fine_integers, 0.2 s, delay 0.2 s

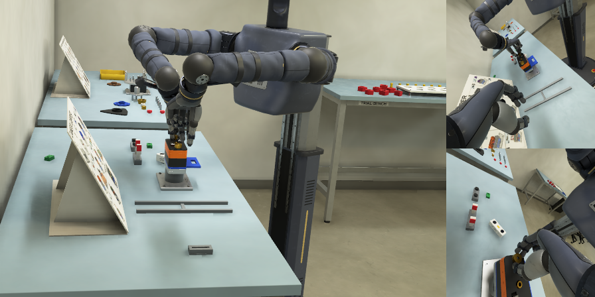R 395 -50 996, 0 -1 -100, -87 -50 0, 18, tips 15 30 125, 24 63 125, 7 61 126, -10 40 66, -21 39 59. L 582 291 1087, 0 0 -100, 34 94 0, 26, tips 14 -26 124, 24 -67 125, 6 -67 125, -10 -40 66, -22 -39 60. Base. Camera 1465 1550 1490, -60 -76 -27, -79 60 8
39481,-4961,99619,27129,-15700,44,1759,1477,2955,12476,2360,6306,12535,666,6121,12580,-976,4001,6572,-2122,3937,5925,58184,29109,108747,5465,30910,-22,2612,1444,-2623,12397,2371,-6739,12518,605,-6732,12502,-1012,-4000,6579,-2161,-3869,5978,0,0,0

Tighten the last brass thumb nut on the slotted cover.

39465,-5084,99564,21124,-23252,92,0,1655,4620,11959,2275,5749,12352,570,5496,12291,-976,4001,6272,-2122,3937,5625,58164,29078,108771,5464,30908,-16,2628,1426,-2604,12393,2367,-6733,12519,601,-6684,12521,-1017,-3991,6578,-2136,-3873,5985,4,0,0
